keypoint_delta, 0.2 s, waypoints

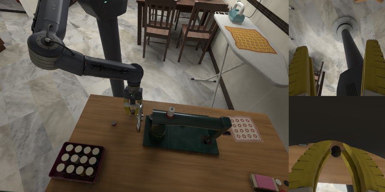R -37 659 404, -3 93 -37, -100 0 10, 22. L -12 205 769, 0 100 0, -94 0 -35, 110. Camera 698, 4 78 63, 100 -5 0

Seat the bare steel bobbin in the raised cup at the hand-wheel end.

R502487517492501501505500500 L500500500496500498504500501
